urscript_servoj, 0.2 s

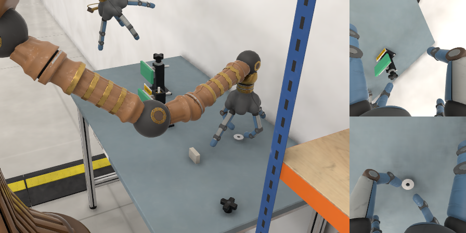R joints 29 52 -50 68 38 -104 91, 821 -299 28, 0 0 -100, 28 -96 0, 48, tips 0 -34 163, 146 0 157, 0 34 163, -146 0 157. L joints 69 108 -97 139 62 -66 -10, 619 296 268, 54 6 -84, -2 100 6, 141, tips 0 81 179, 146 0 157, 0 -80 179, -146 0 157. Torso joints 380. Base. Camera 45 -1270 826, 39 76 -52, 89 -45 2
servoj([0.5121, 0.9140, -0.8644, 1.1788, 0.6691, -1.8151, 1.5809]) # right
rq_move(193) # right
set_thumb([0.000, -0.034, 0.163]) # right
set_index([0.146, 0.000, 0.157]) # right
set_middle([0.000, 0.034, 0.163]) # right
set_ring([-0.146, 0.000, 0.157]) # right
servoj([1.2085, 1.8857, -1.6981, 2.4207, 1.0768, -1.1482, -0.1673]) # left
rq_move(71) # left
set_thumb([0.000, 0.081, 0.179]) # left
set_index([0.146, 0.000, 0.157]) # left
set_middle([0.000, -0.080, 0.179]) # left
set_ring([-0.146, 0.000, 0.157]) # left
set_torso([0.380])
set_base([0.000, 0.000, 0.0000])

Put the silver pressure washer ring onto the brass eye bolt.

servoj([0.5122, 0.9014, -0.8748, 1.1579, 0.6618, -1.7815, 1.5729]) # right
rq_move(192) # right
set_index([0.145, 0.000, 0.157]) # right
set_middle([0.000, 0.035, 0.163]) # right
rq_move(70) # left
set_index([0.147, 0.000, 0.157]) # left
set_middle([-0.001, -0.080, 0.179]) # left
set_base([0.000, 0.000, 0.0005])
